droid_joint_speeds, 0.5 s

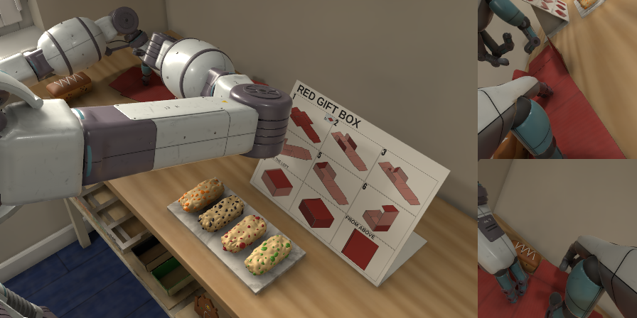R joints 79 20 -94 92 17 -65 84, 762 119 121, 30 5 -95, 94 14 30, 30, tips 24 23 135, 24 93 136, 8 54 93. L joints 42 31 -24 75 67 -76 -70, 744 269 12, 17 6 -98, -22 98 2, 119, tips 15 18 150, 31 -150 144, 7 -160 147. Torso joints 565. Base. Camera -119 -759 938, 56 46 -68, 64 -77 0

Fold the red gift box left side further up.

[0.00, 0.00, 0.00, 0.00, 0.00, 0.00, 0.00, 0.66, 0.131, 0.146, -0.045, 0.018, 0.152, -0.018, -0.005, 0.199, 0.105, 0.00, 0.00, 0.00, 0.00, 0.00, 0.00, 0.00, 0.00, 0.000, 0.000, 0.000, 0.012, 0.005, 0.004, -0.004, 0.009, 0.003, 0.000, 0.000, 0.000, 0.000]
